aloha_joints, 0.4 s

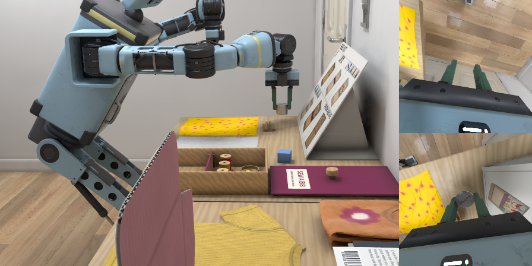R joints 121 15 -83 54 -95 94 -49, 667 -143 61, 0 0 -100, 100 -4 0, 38. L joints 137 40 -81 119 107 -100 82, 420 148 182, 0 0 -100, 0 100 0, 40. Torso joints 306. Base. Camera 561 -1753 467, -11 95 -29, 99 10 -5
[2.383, 0.691, -1.406, 2.076, 1.874, -1.752, 1.426, 0.36, 2.120, 0.267, -1.451, 0.948, -1.664, 1.641, -0.857, 0.34, 0.306, 0.000, 0.000, 0.000]

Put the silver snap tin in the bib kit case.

[2.383, 0.691, -1.406, 2.076, 1.874, -1.752, 1.426, 0.36, 2.186, 0.260, -1.429, 0.939, -1.636, 1.711, -0.857, 0.00, 0.306, 0.000, 0.000, 0.000]
